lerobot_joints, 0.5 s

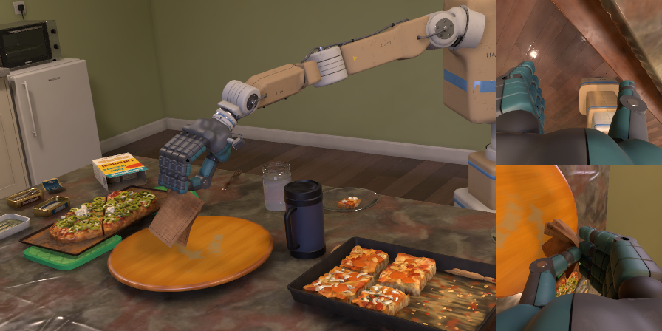R joints 15 80 36 -120 39 -161, 412 -1034 199, 39 -68 -62, 31 -54 78, 0, tips 0 -9 177, 43 10 182, 14 10 182, -14 10 182, -43 10 182. L joints 54 16 65 18 -116 100, 652 241 94, -2 0 -100, 0 -100 0, 156, tips 0 97 180, 43 -93 183, 14 -93 183, -14 -93 183, -43 -93 183. Torso joints 440. Camera 1952 -1021 728, -95 10 -31, 13 99 -9
{"right_j1.pos": 15.2, "right_j2.pos": 80.0, "right_j3.pos": 36.1, "right_j4.pos": -119.9, "right_j5.pos": 39.2, "right_j6.pos": -161.1, "right_grip.pos": 0, "right_thumb_x.pos": 0.0, "right_thumb_y.pos": -9.2, "right_thumb_z.pos": 177.1, "right_index_x.pos": 42.7, "right_index_y.pos": 10.4, "right_index_z.pos": 182.3, "right_middle_x.pos": 14.2, "right_middle_y.pos": 10.4, "right_middle_z.pos": 182.3, "right_ring_x.pos": -14.2, "right_ring_y.pos": 10.4, "right_ring_z.pos": 182.3, "right_little_x.pos": -42.7, "right_little_y.pos": 10.3, "right_little_z.pos": 182.2, "left_j1.pos": 54.1, "left_j2.pos": 16.0, "left_j3.pos": 64.9, "left_j4.pos": 18.5, "left_j5.pos": -115.9, "left_j6.pos": 99.7, "left_grip.pos": 100, "left_thumb_x.pos": 0.0, "left_thumb_y.pos": 96.6, "left_thumb_z.pos": 180.2, "left_index_x.pos": 42.7, "left_index_y.pos": -93.4, "left_index_z.pos": 183.4, "left_middle_x.pos": 14.2, "left_middle_y.pos": -93.4, "left_middle_z.pos": 183.4, "left_ring_x.pos": -14.2, "left_ring_y.pos": -93.4, "left_ring_z.pos": 183.4, "left_little_x.pos": -42.7, "left_little_y.pos": -93.4, "left_little_z.pos": 183.4, "t1.pos": 439.7}

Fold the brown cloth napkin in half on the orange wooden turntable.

{"right_j1.pos": 15.3, "right_j2.pos": 80.0, "right_j3.pos": 36.1, "right_j4.pos": -119.9, "right_j5.pos": 39.2, "right_j6.pos": -161.1, "right_grip.pos": 0, "right_thumb_x.pos": 0.0, "right_thumb_y.pos": 5.5, "right_thumb_z.pos": 169.9, "right_index_x.pos": 42.7, "right_index_y.pos": 3.6, "right_index_z.pos": 179.2, "right_middle_x.pos": 14.2, "right_middle_y.pos": 3.6, "right_middle_z.pos": 179.2, "right_ring_x.pos": -14.2, "right_ring_y.pos": 3.7, "right_ring_z.pos": 179.3, "right_little_x.pos": -42.7, "right_little_y.pos": 3.6, "right_little_z.pos": 179.3, "left_j1.pos": 54.1, "left_j2.pos": 16.0, "left_j3.pos": 64.9, "left_j4.pos": 18.5, "left_j5.pos": -115.9, "left_j6.pos": 99.7, "left_grip.pos": 100, "left_thumb_x.pos": 0.0, "left_thumb_y.pos": 96.6, "left_thumb_z.pos": 180.2, "left_index_x.pos": 42.7, "left_index_y.pos": -93.4, "left_index_z.pos": 183.4, "left_middle_x.pos": 14.2, "left_middle_y.pos": -93.4, "left_middle_z.pos": 183.4, "left_ring_x.pos": -14.2, "left_ring_y.pos": -93.4, "left_ring_z.pos": 183.4, "left_little_x.pos": -42.7, "left_little_y.pos": -93.4, "left_little_z.pos": 183.4, "t1.pos": 439.8}
